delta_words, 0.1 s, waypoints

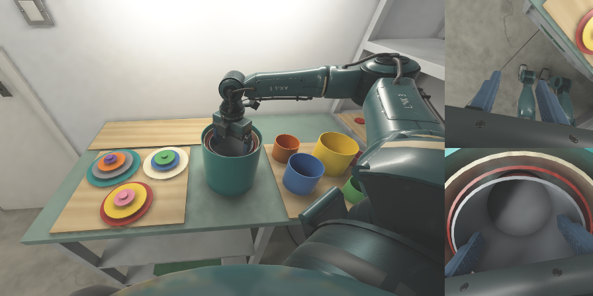R 27 393 434, 0 100 0, 76 -1 -65, 104. L -449 245 80, 0 100 0, 82 0 57, 50. Base. Head -35 42. Camera 527, 0 67 74, 100 0 0

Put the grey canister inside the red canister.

R down 18 tipaway 0 open 4 L right 1 B500500500 E503499
